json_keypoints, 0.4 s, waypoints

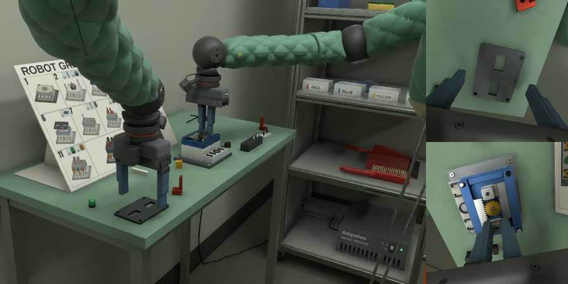R 677 203 875, 0 0 -100, 92 40 0, 14. L 473 516 838, 0 0 -100, -94 -35 0, 90. Base. Camera -243 906 1224, 74 -59 -32, -61 -79 4
{"right": {"points": [677.0, 203.3, 995.5, 661.9, 196.7, 875.5, 692.7, 210.0, 875.5]}, "left": {"points": [473.4, 515.8, 957.7, 422.0, 496.4, 837.6, 524.9, 535.4, 837.7]}, "base": [0.0, 0.0, 0.000]}

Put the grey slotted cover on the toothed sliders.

{"right": {"points": [677.0, 203.3, 995.0, 667.9, 199.2, 874.9, 686.6, 207.3, 875.0]}, "left": {"points": [474.0, 516.4, 934.3, 422.6, 497.1, 814.3, 525.6, 536.1, 814.4]}}
